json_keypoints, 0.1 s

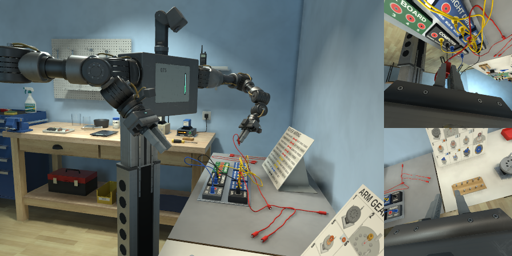R 467 -363 332, 65 30 -70, 42 -91 1, 32. L 282 361 220, -11 -68 -72, 92 -35 19, 11. Base. Camera 1018 -875 513, -65 74 -16, 75 66 3
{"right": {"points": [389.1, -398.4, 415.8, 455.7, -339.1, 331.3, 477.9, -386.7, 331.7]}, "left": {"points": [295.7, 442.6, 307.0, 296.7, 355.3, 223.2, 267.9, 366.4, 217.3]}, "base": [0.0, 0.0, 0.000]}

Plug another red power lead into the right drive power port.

{"right": {"points": [390.4, -398.5, 415.2, 456.9, -339.3, 330.6, 479.0, -386.9, 331.0]}, "left": {"points": [287.6, 458.9, 235.6, 274.1, 368.6, 157.0, 254.6, 374.1, 156.6]}, "base": [-0.1, 0.0, 0.000]}
